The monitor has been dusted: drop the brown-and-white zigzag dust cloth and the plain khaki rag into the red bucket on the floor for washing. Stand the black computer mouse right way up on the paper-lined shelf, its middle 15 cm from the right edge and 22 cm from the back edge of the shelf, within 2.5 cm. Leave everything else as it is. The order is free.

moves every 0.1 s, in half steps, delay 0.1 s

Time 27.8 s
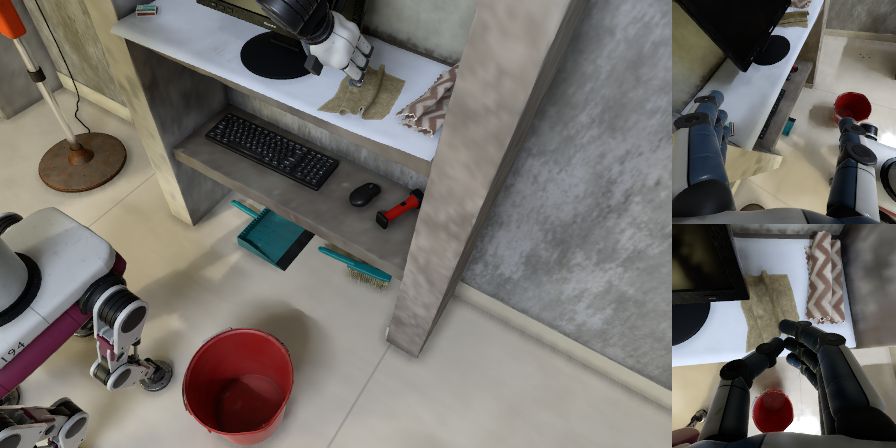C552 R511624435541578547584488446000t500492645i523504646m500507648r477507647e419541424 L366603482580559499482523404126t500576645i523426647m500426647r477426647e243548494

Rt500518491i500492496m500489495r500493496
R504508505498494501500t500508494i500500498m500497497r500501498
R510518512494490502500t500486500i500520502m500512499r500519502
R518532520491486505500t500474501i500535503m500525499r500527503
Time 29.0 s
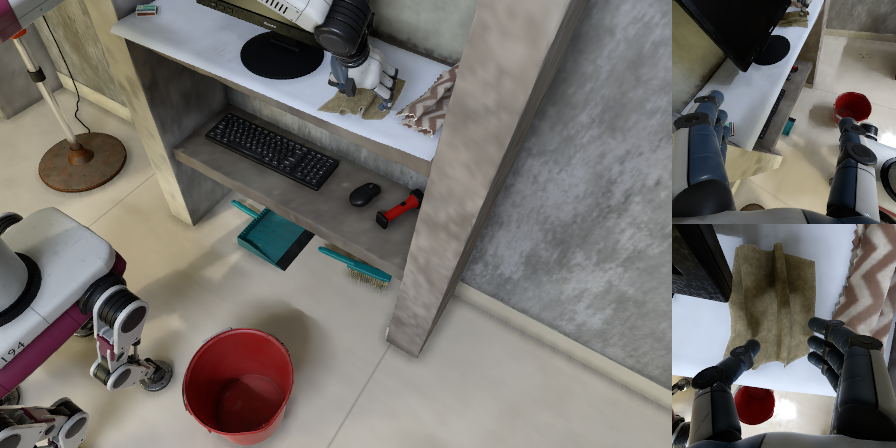C552 R521649447524587543595488472055t500463645i523535647m500535647r477536647e435562423 L366603482581559500483523404126t500576645i523426647m500426647r477426647e243548494

R507522508
R503512503
hold
hold
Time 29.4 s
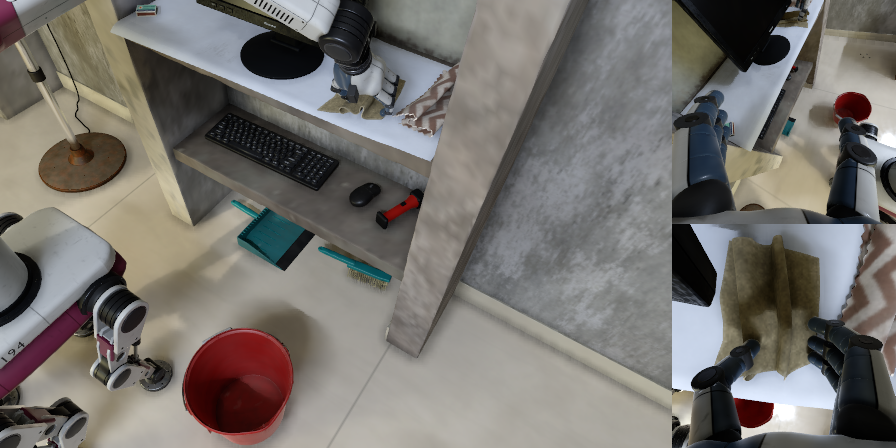C552 R521651448524587543595488472055t500462645i523535647m500535647r477536647e436565423 L366603482581559500482523404126t500576645i523426647m500426647r477426647e243548494

hold
Rt500503500i500496500m500496500r500497500
Rt500505500i500495500m500495500r500495500
Ri500495500m500495500
Rt500505500i500495500m500495500r500495500
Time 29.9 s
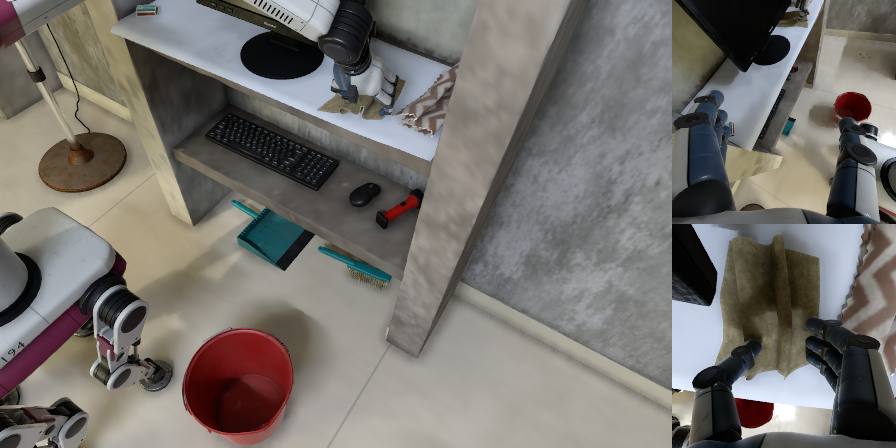C552 R521651448524587543595488472048t500466645i523532647m500532647r477533647e436565423 L366603482581559500482523404126t500576645i523426647m500426647r477426647e243548494

Rt500505500i500495500m500494500r500495500
Rt500505500i500495500m500494500r500495500
Rt500505500i500495500m500494500r500495500
Rt500505500i500495500m500494500r500495500
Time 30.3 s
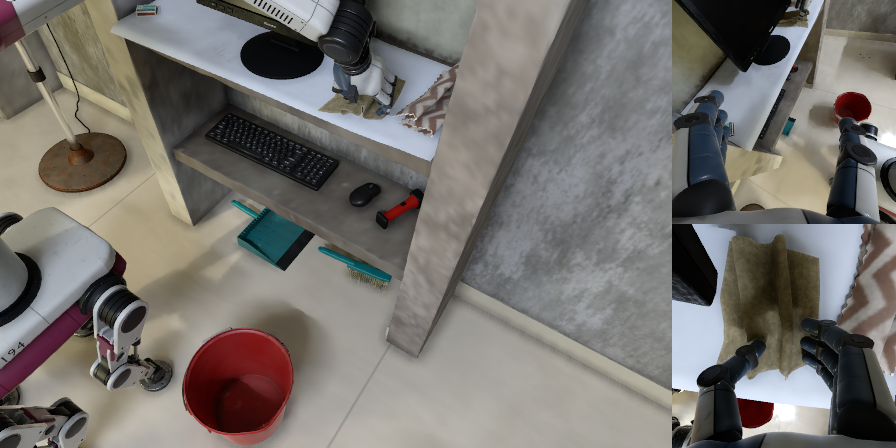C552 R521651448524587543595487472037t500470645i523526647m500525647r477528647e436565423 L366603482581559500482523404126t500576645i523426647m500426647r477426647e243548494

Rt500505500i500495500m500494500r500495500
Rt500505500i500495500m500494500r500495500
Rt500505500i500495500m500494500r500495500
Rt500505500i500495500m500494500r500495500
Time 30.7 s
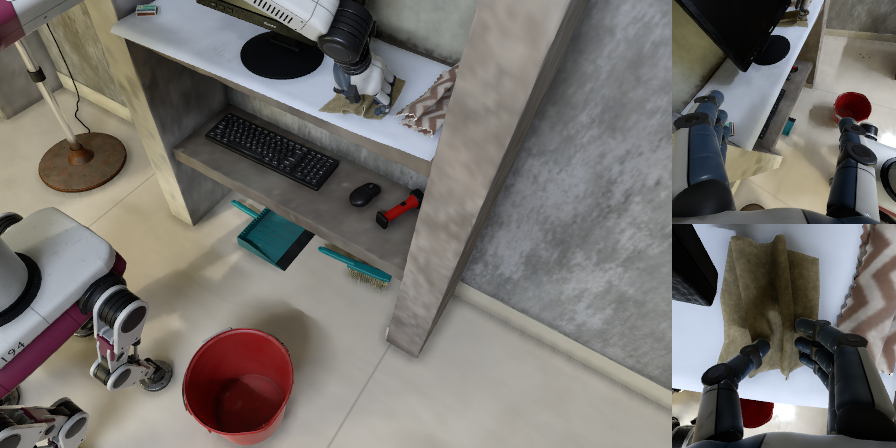C552 R521651448524587543595487472025t500476645i523520647m500519647r477524647e436565423 L366603482581559500482523404126t500576645i523426647m500426647r477426647e243548494

Rt500505500i500495500m500494500r500494500
Rt500505500i500495500m500494500r500494500
Rt500505500i500495500m500494500r500493500
Rt500505500i500494500m500494500r500493499
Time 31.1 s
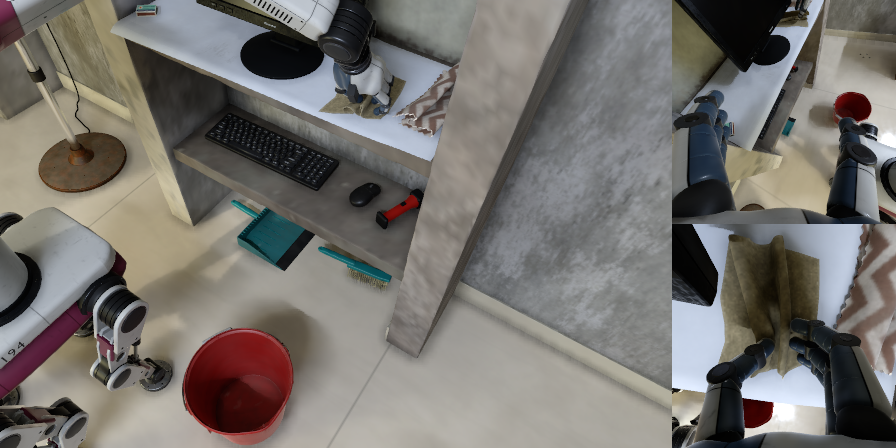C552 R521650448525587543595487472013t500481645i523515647m500512647r477522648e436565423 L366603482581559500482523404126t500576645i523426647m500426647r477426647e243548494

Rt500505500i500494500m500494500r500492499
Rt500505500i500494500m500494500r500492499
Rt500505500i500494500m500494500
Rt500505500i500494500m500494499r500493499
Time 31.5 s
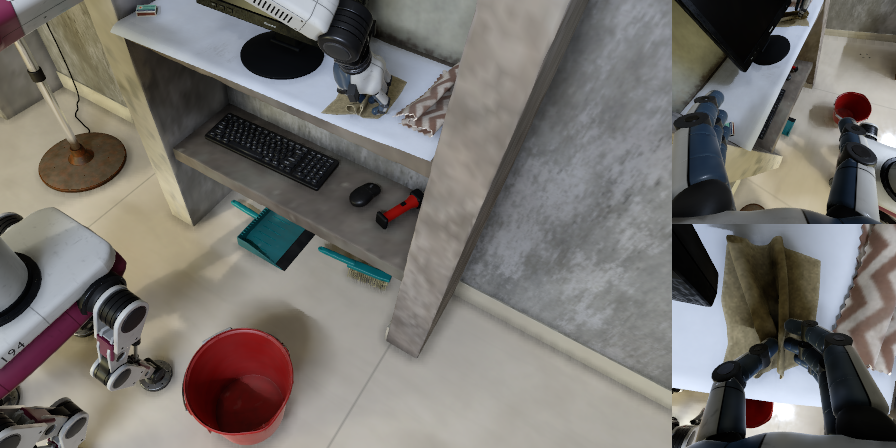C552 R521650448525587543595487472001t500486645i523508647m500505647r477518647e436565423 L366603482581559500482523404126t500576645i523426647m500426647r477426647e243548494

Rt500505500i500494500m500495499r500493499
Rt500506500i500494500r500493499
Rt500507499r500493499
R499506502t500502499m500496498r500493499
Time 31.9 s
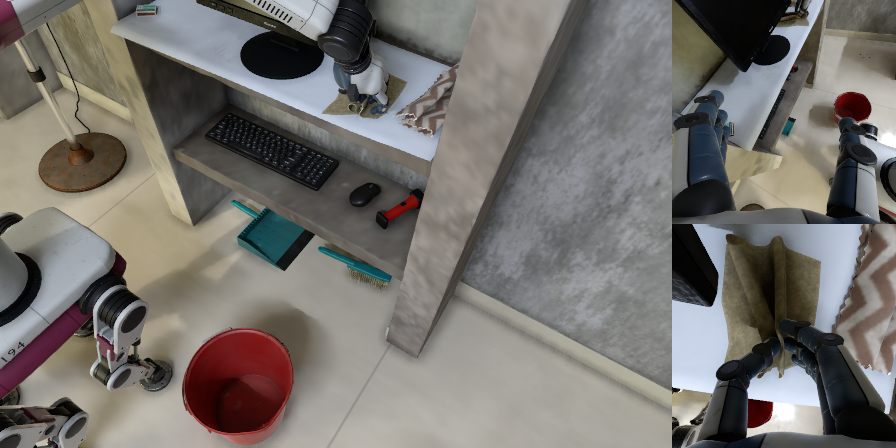C552 R521650448525587543595487472000t500488646i523502647m500506648r477515647e436565423 L366603482581559500482523404126t500576645i523426647m500426647r477426647e243548494

Ri500498499m500496498r500493499
R498504501r500493499
R497494497r500493499
R493478492r500493499
R489456484r500494500
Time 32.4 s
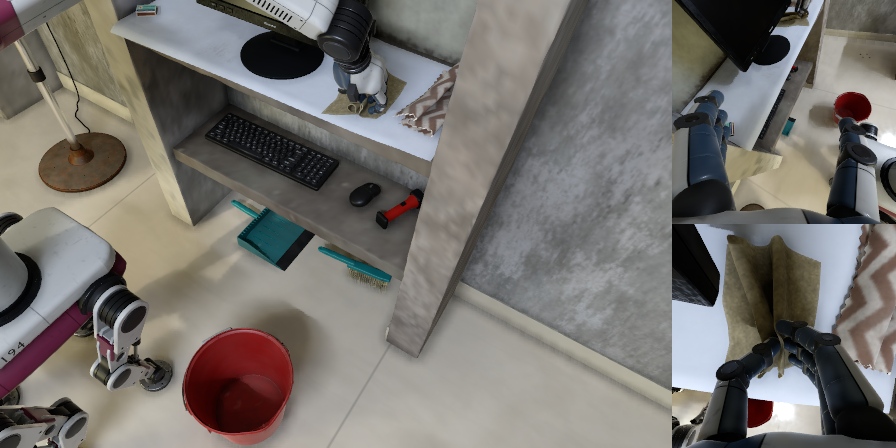C552 R521649448524587543595487472000t500488646i523500646m500505648r477508647e435563423 L366603482580559499482523404126t500576645i523426647m500426647r477426647e243548494

R484442473r500495500
R477434465r500495500
R473432458t500508497i500498499m500494498r500497499
R470438455t500520490i500491495m500487494r500492495
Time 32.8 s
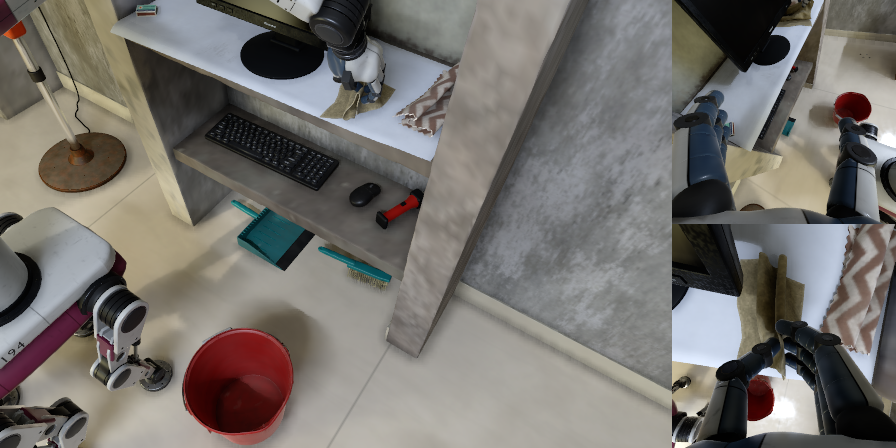C552 R517637442525587544595487472000t500488646i523500646m500505648r477503647e430551423 L366603482581559499482523404126t500576645i523426647m500426647r477426647e243548494

R471446457t500530482i500485492m500481490r500487492
R476458461t500533479i500485492m500478489r500486492
R480468468t500529480i500491495r500491495
R489482482t500525483r500496498
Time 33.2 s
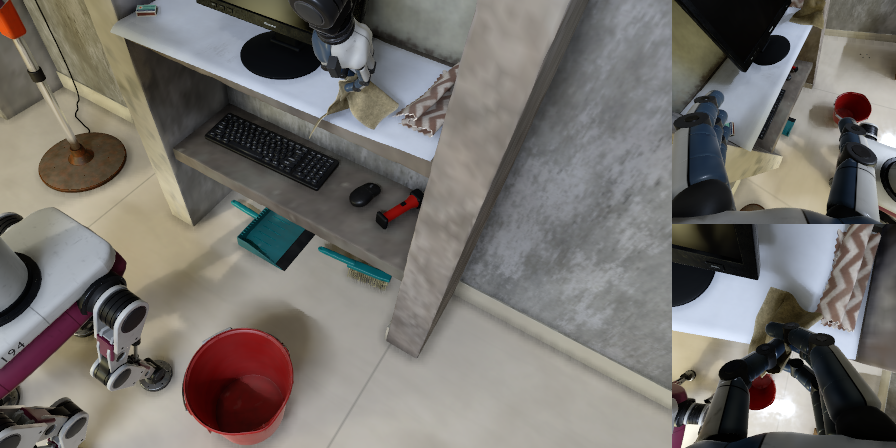C552 R511626433525587544595487471000t500498642i523486639m500511650r477490639e425542421 L366603482581559499482523404126t500576645i523426647m500426647r477426647e243548494

R496494495m500471486r500499500
Rt500518488i500500501
hold
Rm500468485r500499500
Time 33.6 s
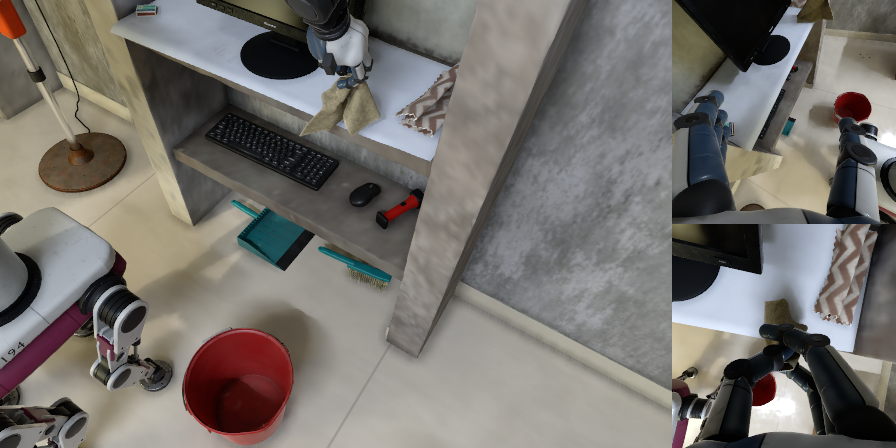C552 R510625432524587543595487472000t500503639i523484638m500514651r477488639e425542421 L366603482580559499482523404126t500576645i523426647m500426647r477426647e243548494

Rt500520488r500496500
Ri500500499
Rr500497499
Rt500520486m500466484
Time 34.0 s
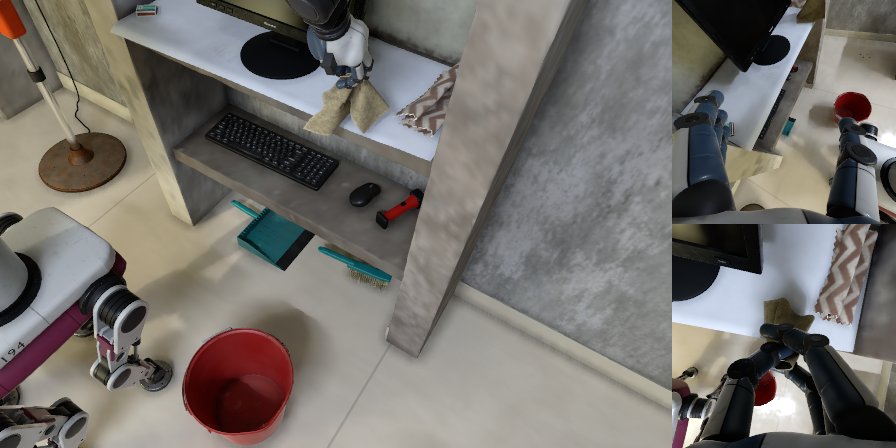C552 R510625432524587543595487472000t500505640i523484638m500516652r477485639e425542421 L366603482581559500482523404126t500576645i523426647m500426647r477426647e243548494

hold
hold
hold
hold
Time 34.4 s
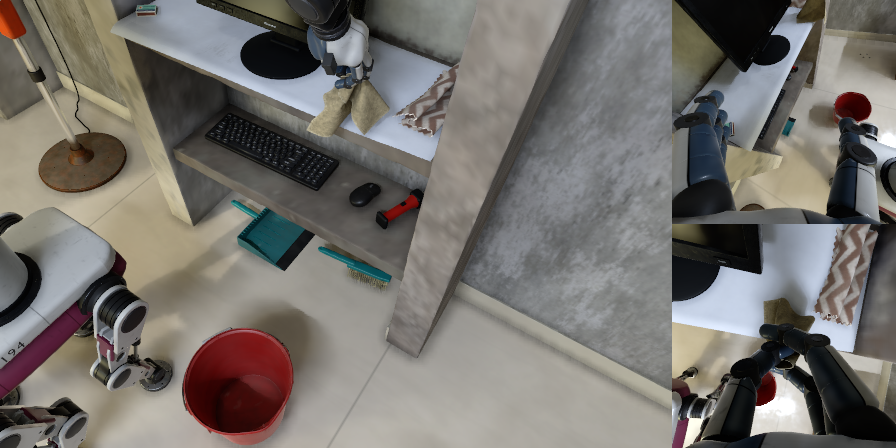C552 R510625432524587543595488472000t500504641i523484638m500517652r477484638e425542421 L366603482581559500482523404126t500576645i523426647m500426647r477426647e243548494

hold
hold
hold
hold
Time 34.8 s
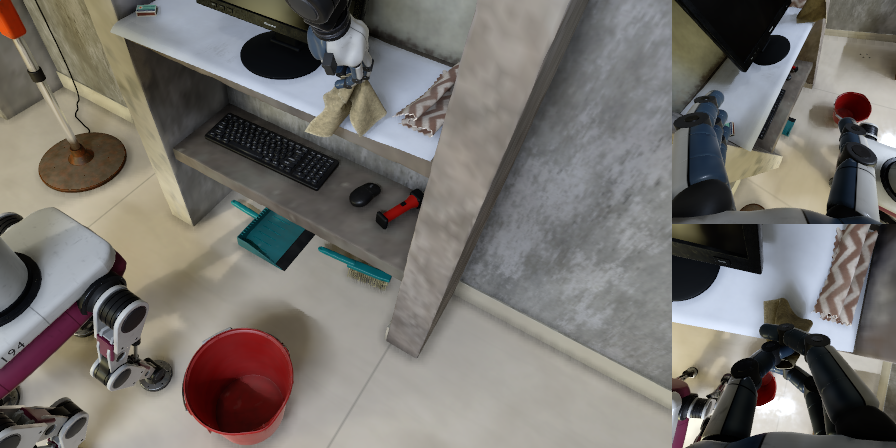C552 R510625432524587543595488472000t500505641i523484638m500517652r477484638e425542421 L366603482581559500482523404126t500576645i523426647m500426647r477426647e243548494

hold
hold
hold
hold
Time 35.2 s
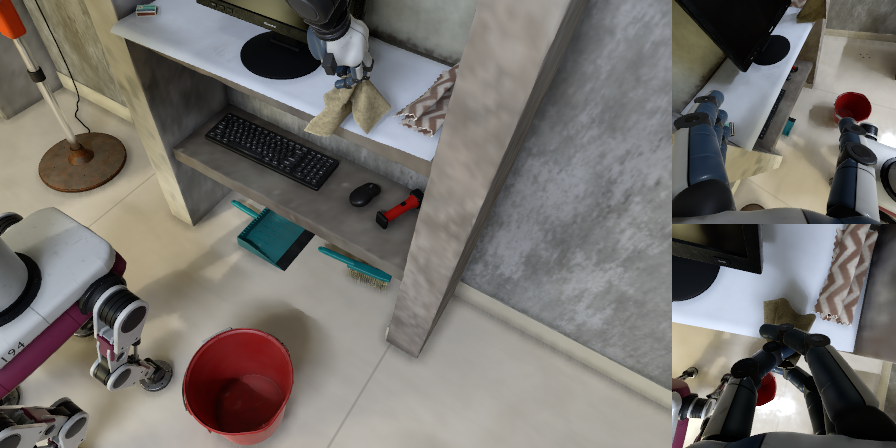C552 R510625432524587543595488472000t500506641i523484638m500517652r477484638e425542421 L366603482581559500482523404126t500576645i523426647m500426647r477426647e243548494

hold
hold
hold
hold
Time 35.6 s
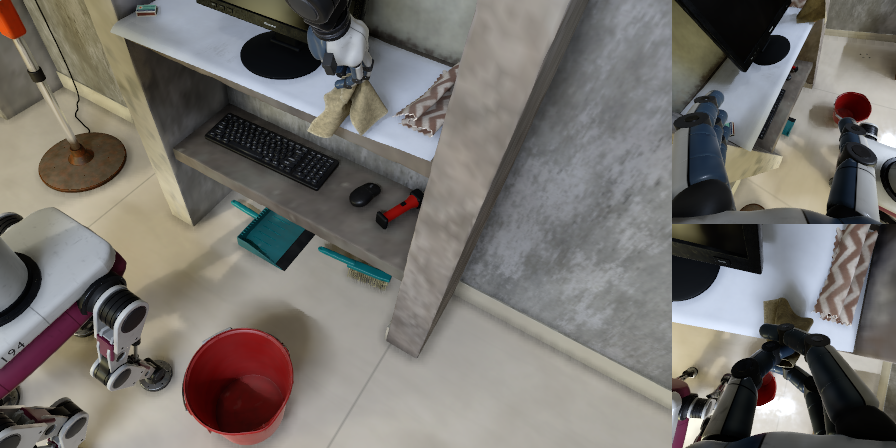C552 R510625432524587543595487472000t500505641i523484638m500517652r477484638e425542421 L366603482581559500482523404126t500576645i523426647m500426647r477426647e243548494

hold
hold
hold
hold
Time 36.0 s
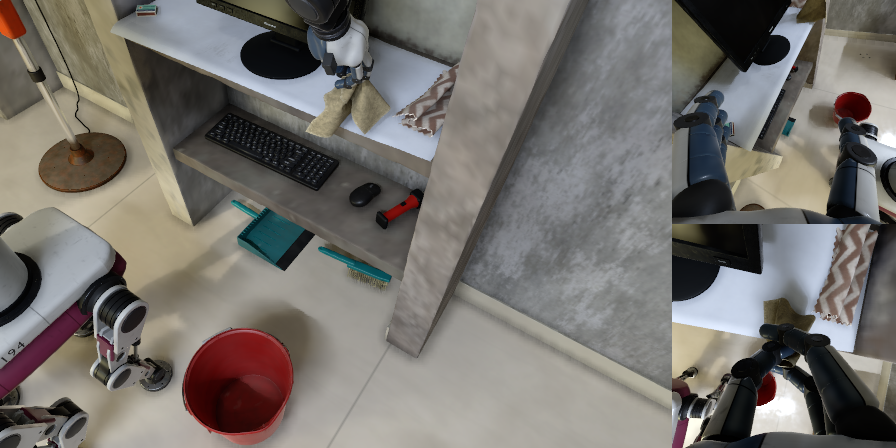C552 R510625432524587543595487472000t500505641i523484638m500517652r477484638e425542421 L366603482581559500482523404126t500576645i523426647m500426647r477426647e243548494

hold
hold
hold
hold
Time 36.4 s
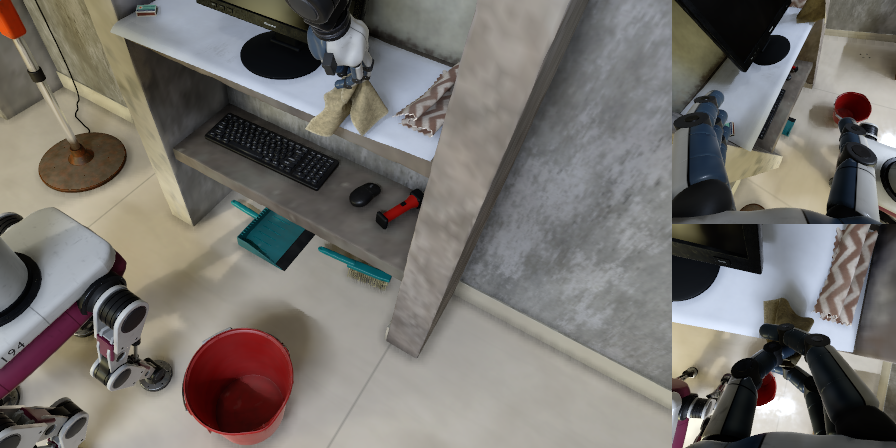C552 R510625432524587543595487472000t500506641i523484638m500518652r477484638e425542421 L366603482581559500482523404126t500576645i523426647m500426647r477426647e243548494

hold
hold
hold
hold
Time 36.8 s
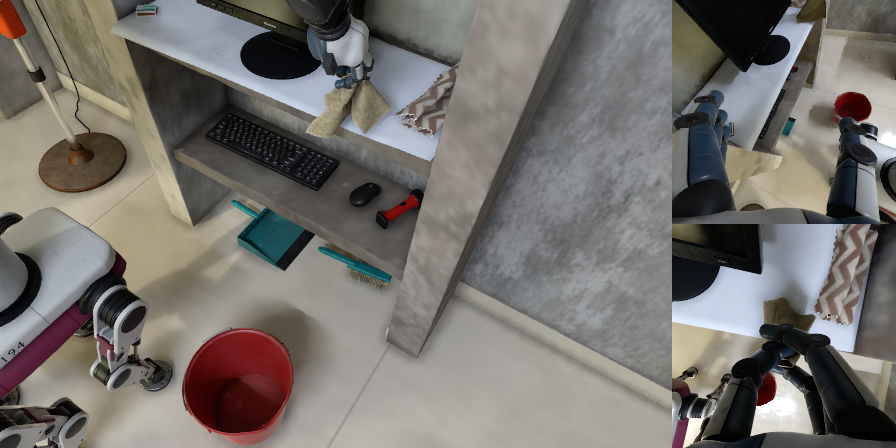C552 R510625432524587543595488472000t500505641i523484638m500517652r477484638e425542421 L366603482581559500482523404126t500576645i523426647m500426647r477426647e243548494

hold
hold
hold
hold
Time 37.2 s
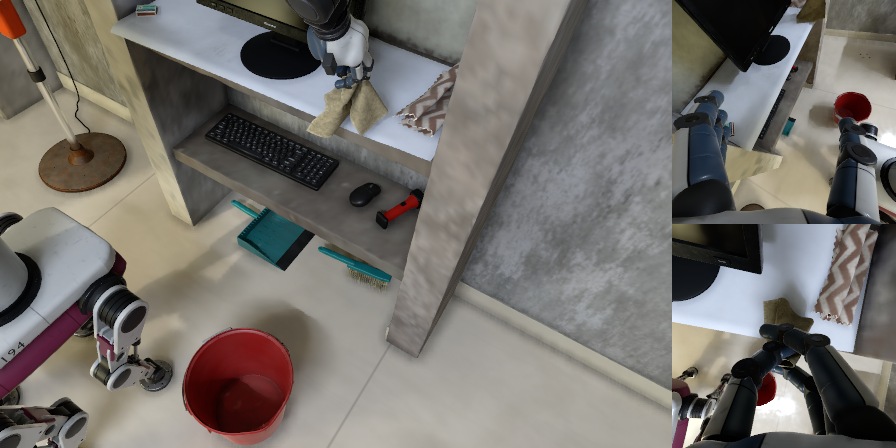C552 R510625432524587543595487472000t500506641i523484638m500518652r477484638e425542421 L366603482581559500482523404126t500576645i523426647m500426647r477426647e243548494

hold
hold
hold
hold
